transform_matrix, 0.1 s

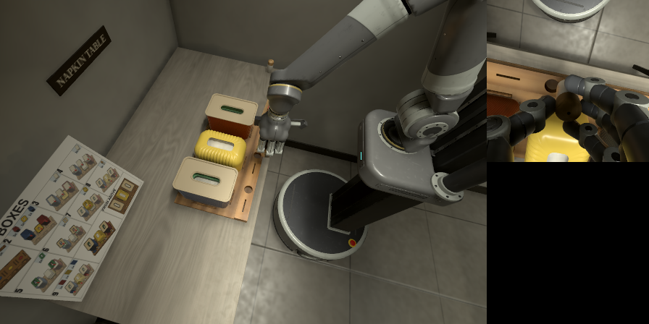R 471 93 162, 0 0 -100, -18 98 0, 27, tips 0 -26 175, 30 4 176, 0 24 178, -30 5 176. Base. Camera 489 553 836, 7 -48 -88, -96 -26 7
matrix: -0.984 -0.178 0.000 0.471 -0.178 0.984 -0.003 0.093 0.000 -0.003 -1.000 0.162; gripper: 0.027; thumb: 0.000 -0.026 0.175; index: 0.030 0.004 0.176; middle: 0.000 0.024 0.178; ring: -0.030 0.005 0.176
base: 0.000 0.000 0.000

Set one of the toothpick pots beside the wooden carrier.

matrix: -0.969 -0.246 0.005 0.474 -0.246 0.969 0.004 0.144 -0.006 0.003 -1.000 0.158; gripper: 0.012; thumb: 0.000 -0.020 0.173; index: 0.030 0.005 0.176; middle: 0.000 0.017 0.176
